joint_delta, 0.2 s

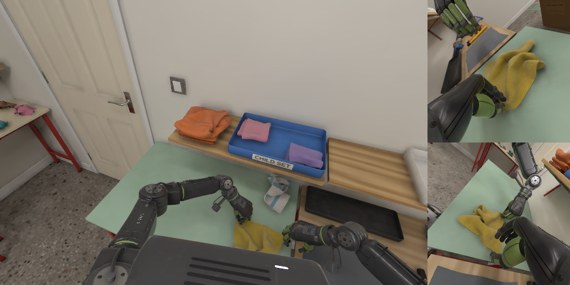R joints 63 56 -76 108 92 -54 -34, 427 -150 142, 1 0 -100, 21 98 0, 31, tips 15 23 125, 21 70 126, 4 70 125, -12 71 122, -28 72 109. L joints 65 25 -88 64 109 -55 -71, 508 66 32, 0 1 -100, 9 100 1, 0, tips 14 -39 125, 24 -52 126, 3 -51 127, -13 -47 121, -28 -49 109. Torso joints 447. Base. Camera 29 4 923, 69 28 -67, 38 -93 0

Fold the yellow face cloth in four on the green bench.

R493476497467501502481497t500502500i500499500m500500500r500499500l500499500 L500499500499500500500500t504475490i496516493m501509496r500500500l500500500 B500500500
